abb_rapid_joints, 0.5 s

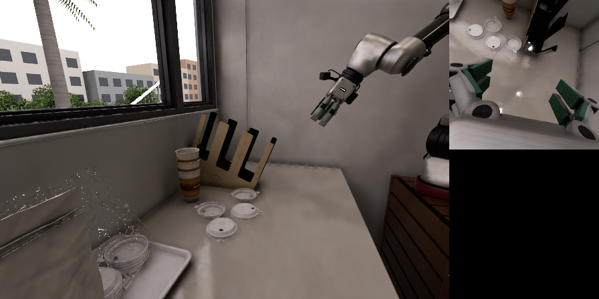R joints -38 -4 124 -37 38 65, 731 104 290, 57 -2 -82, -2 -100 1, 112. Camera 764 889 375, 36 -90 -24, -93 -36 -4
MoveAbsJ [-38.2,-3.8,124.4,-37.0,37.7,64.6], vmax, fine, tool0;
g_MoveTo 111.9;

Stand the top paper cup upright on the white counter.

MoveAbsJ [-38.2,9.2,118.8,-70.5,30.0,95.7], vmax, fine, tool0;
